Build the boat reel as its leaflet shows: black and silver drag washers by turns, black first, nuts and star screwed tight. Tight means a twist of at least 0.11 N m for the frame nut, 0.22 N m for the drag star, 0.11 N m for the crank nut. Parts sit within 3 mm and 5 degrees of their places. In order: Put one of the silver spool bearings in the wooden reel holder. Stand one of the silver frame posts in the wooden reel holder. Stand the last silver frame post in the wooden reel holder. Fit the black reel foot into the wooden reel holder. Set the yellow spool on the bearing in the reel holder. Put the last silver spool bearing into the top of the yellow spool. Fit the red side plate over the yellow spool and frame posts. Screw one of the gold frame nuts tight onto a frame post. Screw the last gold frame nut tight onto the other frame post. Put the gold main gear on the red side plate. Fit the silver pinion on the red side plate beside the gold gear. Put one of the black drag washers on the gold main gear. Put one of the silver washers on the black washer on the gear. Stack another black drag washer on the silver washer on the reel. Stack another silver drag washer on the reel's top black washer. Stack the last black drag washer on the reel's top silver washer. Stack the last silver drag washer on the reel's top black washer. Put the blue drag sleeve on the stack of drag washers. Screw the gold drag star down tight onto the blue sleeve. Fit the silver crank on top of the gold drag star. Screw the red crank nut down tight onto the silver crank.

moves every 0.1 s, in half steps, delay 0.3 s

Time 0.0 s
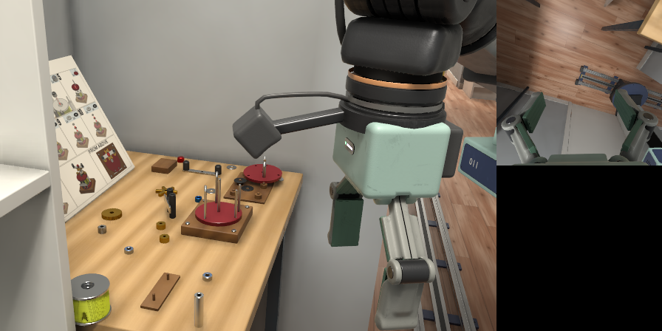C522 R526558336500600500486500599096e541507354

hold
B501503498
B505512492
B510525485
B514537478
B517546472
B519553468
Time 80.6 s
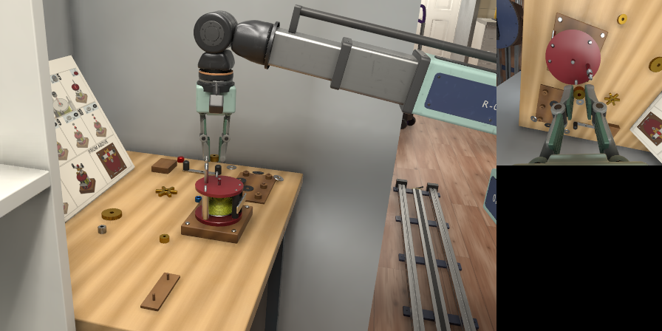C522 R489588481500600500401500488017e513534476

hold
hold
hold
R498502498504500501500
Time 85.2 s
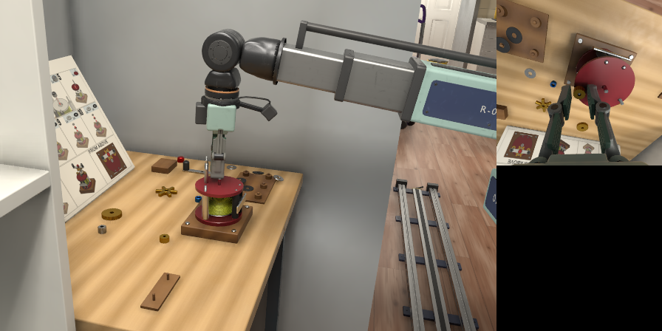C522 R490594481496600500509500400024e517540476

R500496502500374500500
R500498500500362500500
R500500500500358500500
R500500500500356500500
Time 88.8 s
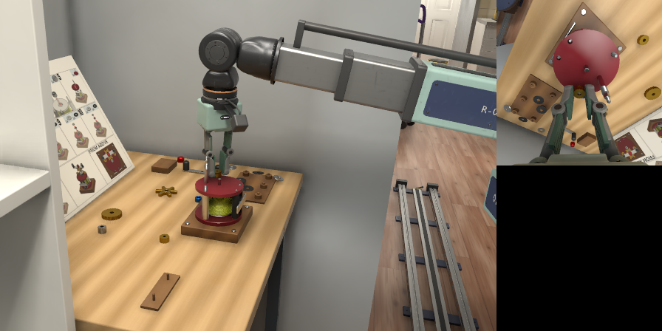C522 R490594481498600503407500464017e515540475

R500502502500642498500
R500502502502644500500
R500502502500644500500
R500500502500642500500
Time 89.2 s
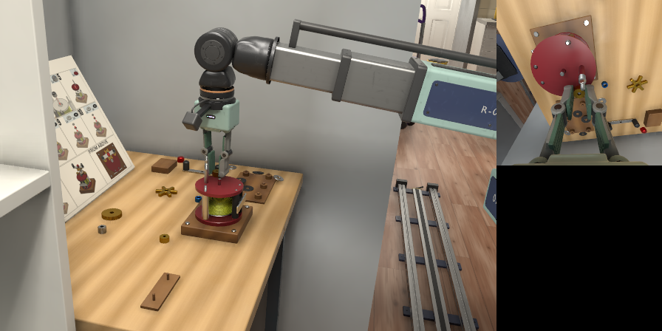C522 R490594481502600503418500557017e513540475

R500500502500642500500
R500502502500642498500
R502502502500642500500
R502502502500642500500
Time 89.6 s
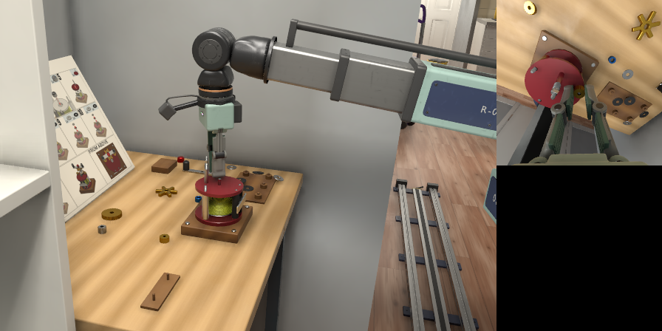C522 R490594481504600500481500598017e512540476

R502502500500642500500
R502502500500644500500
R502502500500644500500
R502502500500642500500
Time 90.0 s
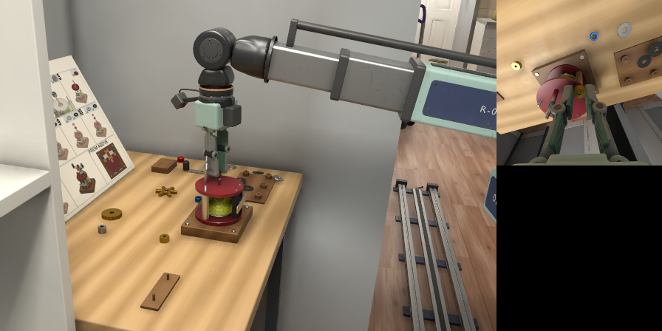C522 R490594481503600497562500578017e513540478

R502502500500642500500
R502502500500642500500
R502502500500642500500
R502502500500642500500
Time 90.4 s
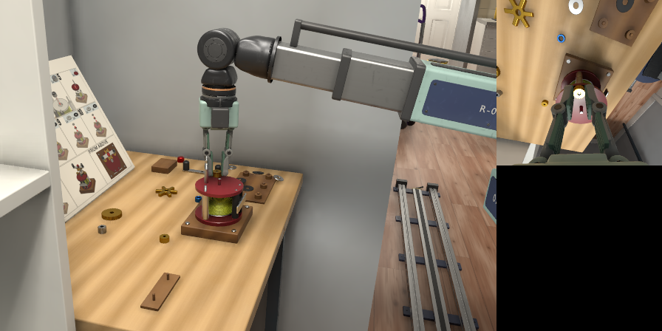C522 R490594480500600496600500502017e515540478

R502502500500642500500
R500502500500636500500
R500502500500594500500
R500502500500548500500
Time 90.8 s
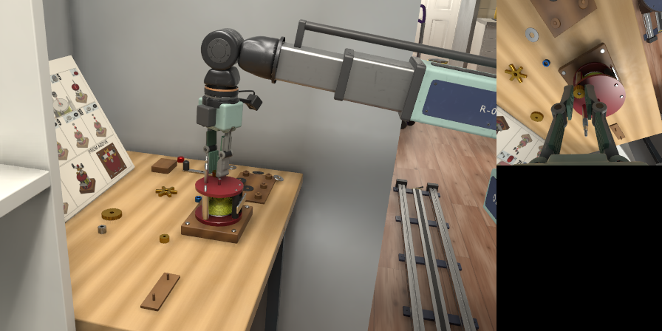C522 R490594480497600497566500425017e516540477

hold
hold
hold
R500502500500500500515
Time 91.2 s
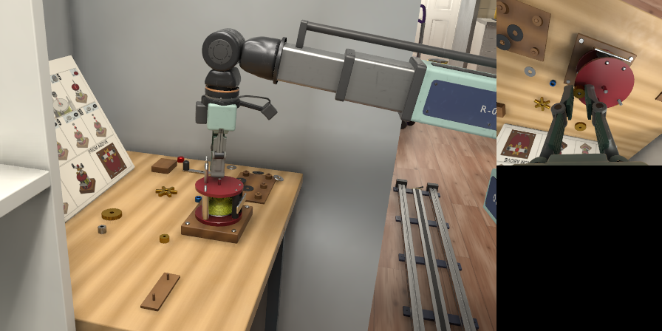C522 R490594481496600500509500400017e517540476

R500502500500500500507
hold
hold
hold
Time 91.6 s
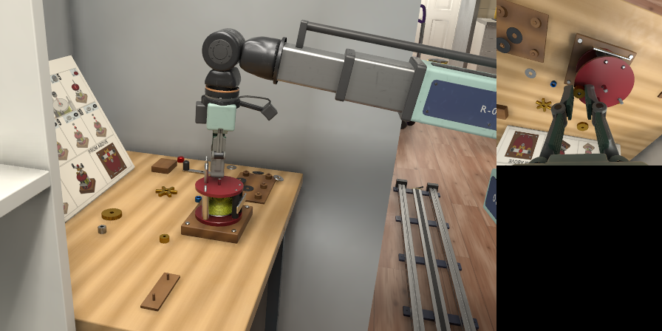C522 R490594481496600500508500400018e517540476

hold
R500500500500492500500
R500500500500450500500
R500500502500404500500
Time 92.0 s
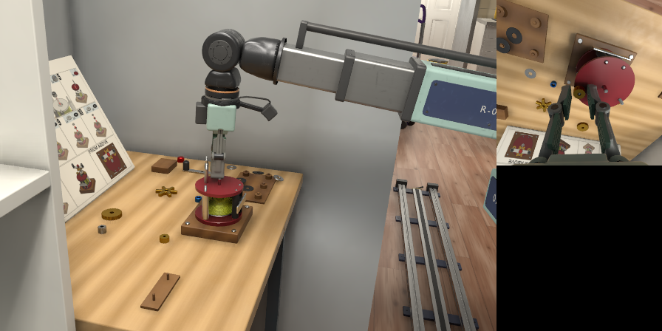C522 R490594481496600500508500400024e517540476

R500500502500372500500
R500500502500362500500
R500500500500360500500
R500500500500358500500
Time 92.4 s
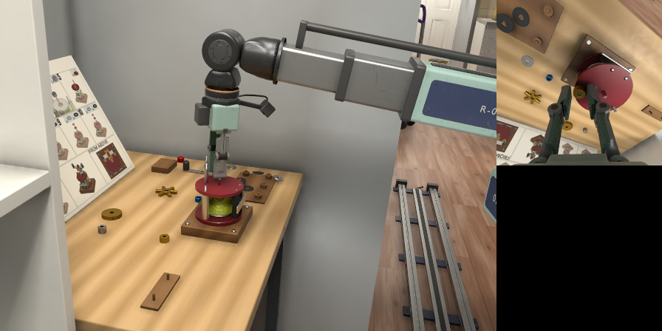C522 R490594481496600498543500410024e517540477

R500500500500358500500
R498500500500358500500
R498500500500358500500
R498500500500358500500
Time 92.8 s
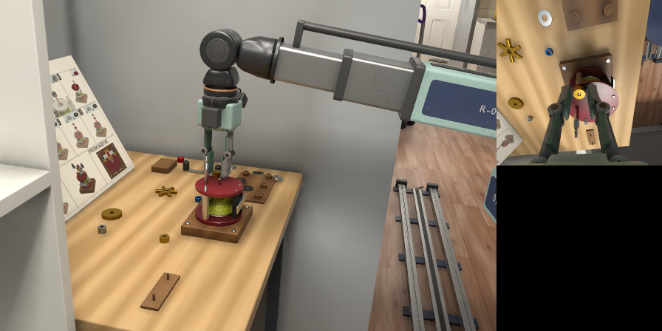C522 R490594481499600496596500473024e515540478

R500500500500356500500
R500500500500356500500
R500500500500358500500
R498500500500358500500
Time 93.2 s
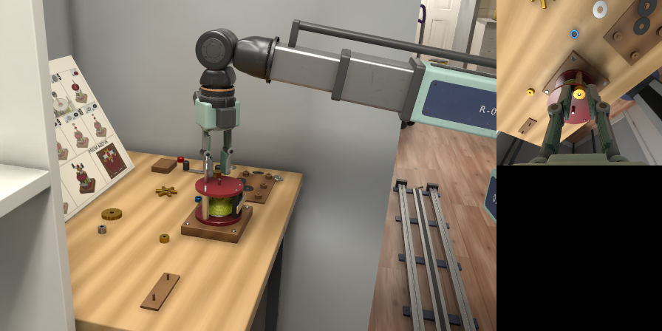C522 R490594481502600496583500556024e514540478

R500500500500358500500
R500500500502358500500
R500500498502358500500
R500500498500358500500
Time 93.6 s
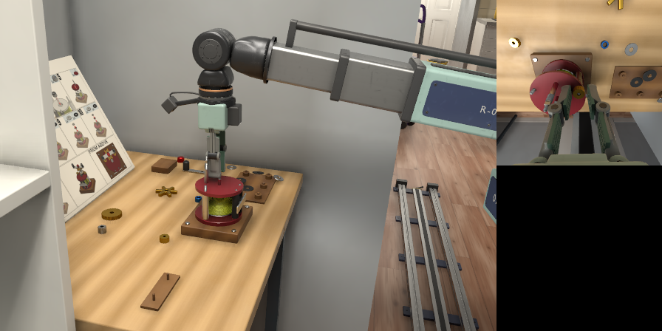C522 R490594481504600499510501600024e512540477

R500500498500358500500
R500500500500358500500
R500500500500358500500
R500500500500358500500
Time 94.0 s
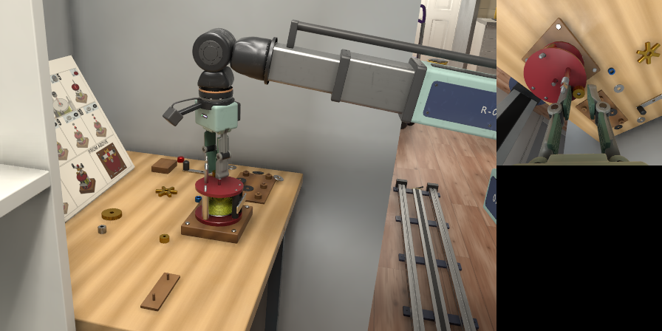C522 R490594481503600503430500572024e513540475

R502500500500358500500
R502498498500358500500
R502498500500356500500
R500500500500364500487
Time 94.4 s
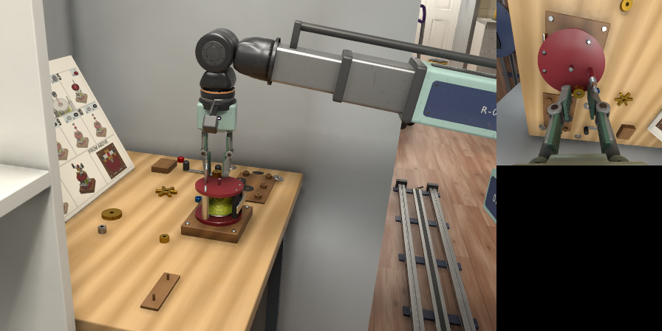C522 R490594481500600504400500493024e514540475

R500500500500406502500
R500500500500452502500
hold
hold
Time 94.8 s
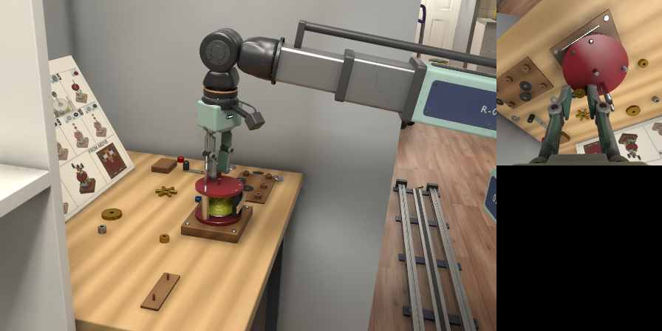C522 R490594481497600502439500421024e516540475

hold
R500500500500508500493
R500500500500550500504
R500500500500596500500
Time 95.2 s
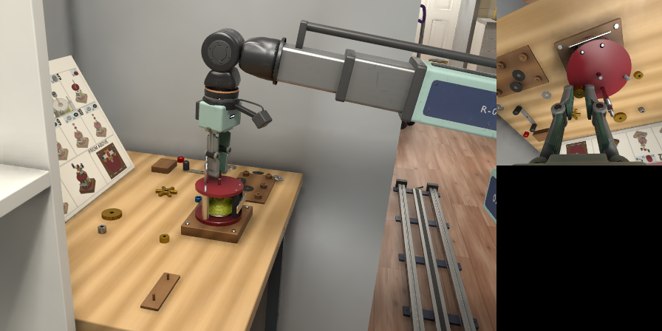C522 R490594481496600502449500414017e516540475

R500500500500628498500
R498500500500638498500
R500500500500640500500
R500502500500642500500
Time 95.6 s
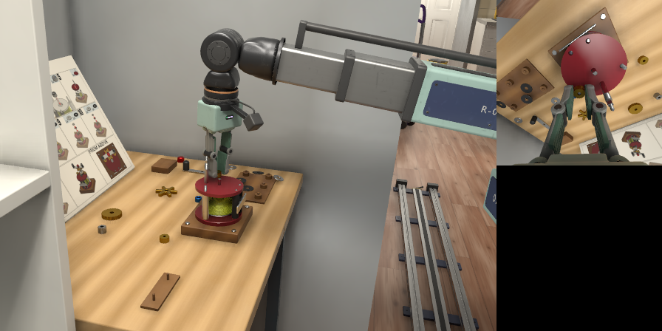C522 R490594481497600503416500445017e516540475

R500500500500642500500
R500500502500642500500
R500500500500642500500
R500500500500642500500
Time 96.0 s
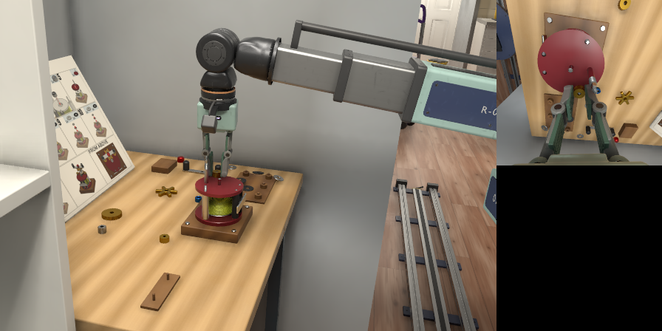C522 R490594481501600504402500518017e514540474

R500500500500644500500
R500502502500644500500
R500502502500642500500
R500502502500642500500
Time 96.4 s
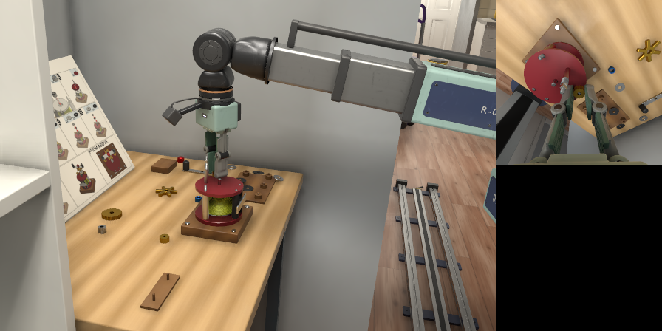C522 R490594481503600502450500587017e513540475

R500502502500642500500
R500502502500642500500
R500502502500642500500
R500502500500642500500
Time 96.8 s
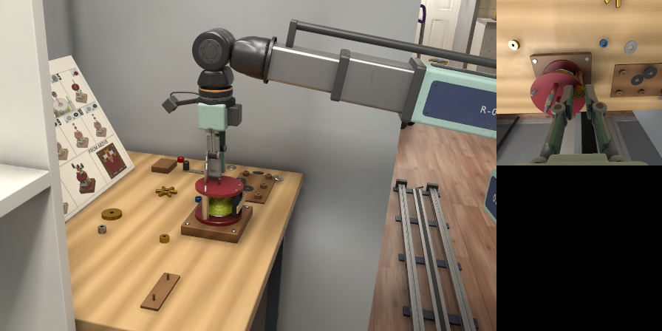C522 R490594481504600499534500594017e512540477

R500502500500644500500
R500502500500644500500
R502502500500642500500
R502502500500642500500
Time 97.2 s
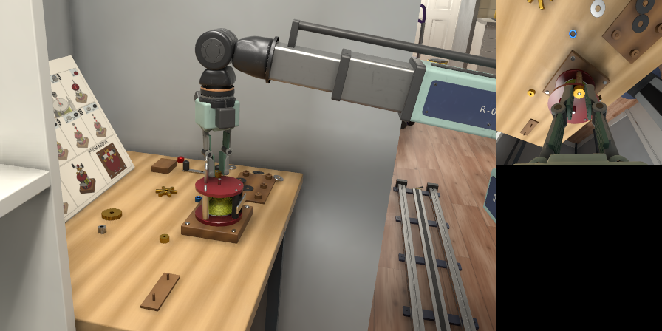C522 R490594481502600496594500535017e513540478

R502502500500642500500
R500502500500642500500
R500502500500642500500
R500502500500634500500
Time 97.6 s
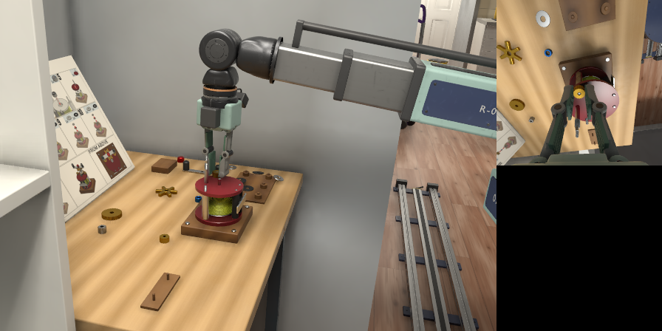C522 R490594480498600496587500450017e515540478

R500502500500594500500
R500502500500548500500
hold
hold
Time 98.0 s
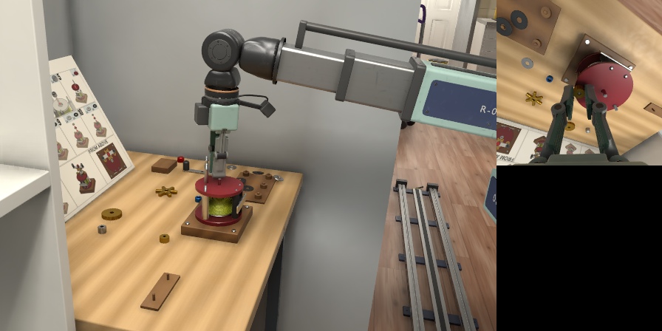C522 R490594481496600499521500402017e516540477

hold
R500502500500500500514
R500502500500500500507
hold
hold
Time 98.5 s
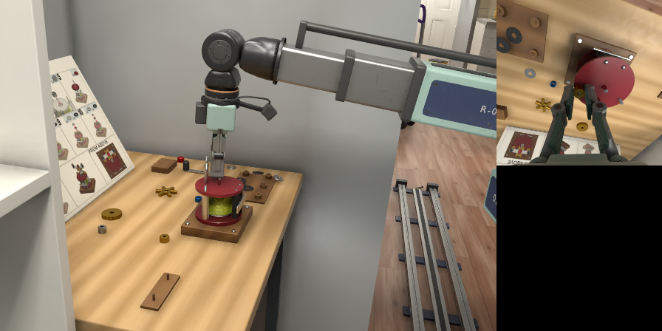C522 R490594481496600499509500400017e516540476

R500500500500490500500
R502500500500450500500
R502500500500406500500
R500500500500374500500
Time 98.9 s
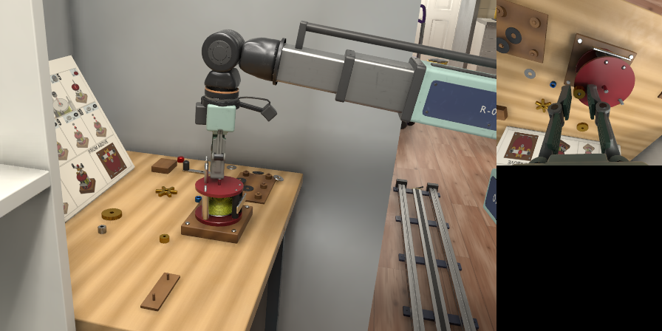C522 R490594481496600499509500400024e516541476

R498500502500362500500
R498500502500358500500
R500500502500358500500
R500500500500358500500
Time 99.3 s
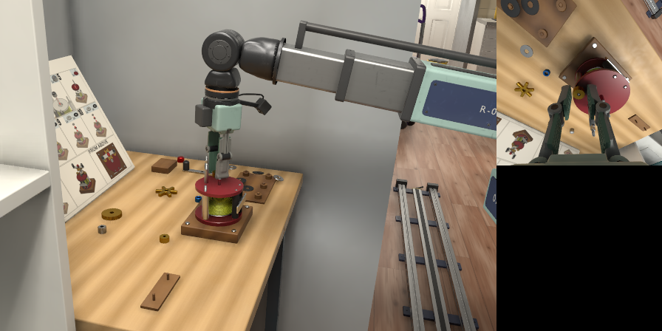C522 R490594480497600497569500427024e516540477

R500500500500358500500
R500500500500358500500
R500500500500356500500
R498500500500356500500
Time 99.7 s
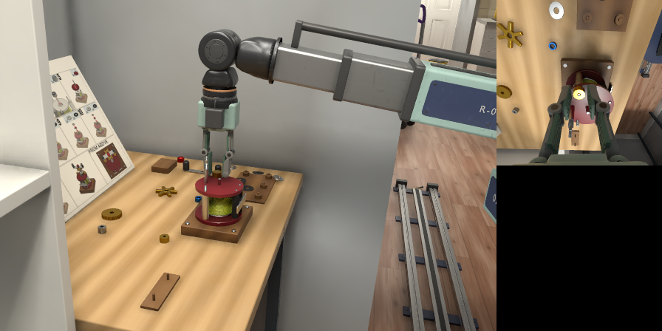C522 R490594481500600496600500495024e515540478

R498500500500358500500
R498500500500358500500
R500500500500358500500
R500500500500358500500
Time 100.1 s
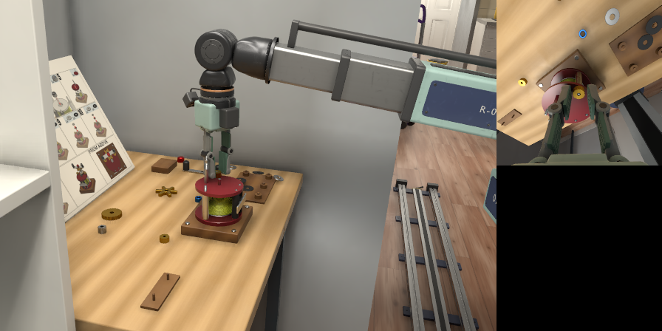C522 R490594481503600497568500573024e513540478

R500500500500358500500
R500500498500358500500
R500500498500358500500
R500500498502358500500
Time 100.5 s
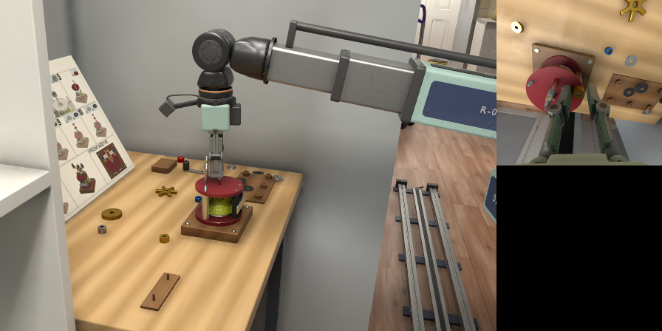C522 R490594481504600500488500599024e512540477

R500500498502358500500
R500500498500358500500
R500500500500358500500
R500500500500358500500
